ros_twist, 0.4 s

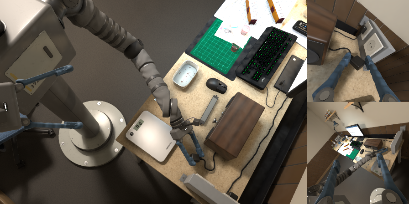R 351 -63 572, 55 71 -45, 57 -71 -41, 124. L 729 59 72, 80 -46 -39, -30 -86 40, 48. Camera 625 -154 1092, -17 32 -93, 87 49 1

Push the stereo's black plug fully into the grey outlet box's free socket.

right_twist: {linear: {x: 0.000, y: 0.000, z: 0.000}, angular: {x: 0.00, y: 0.00, z: 0.00}}
right_gripper: {position: 0.124}
left_twist: {linear: {x: 0.033, y: -0.009, z: 0.010}, angular: {x: -0.43, y: 0.39, z: 0.36}}
left_gripper: {position: 0.039}
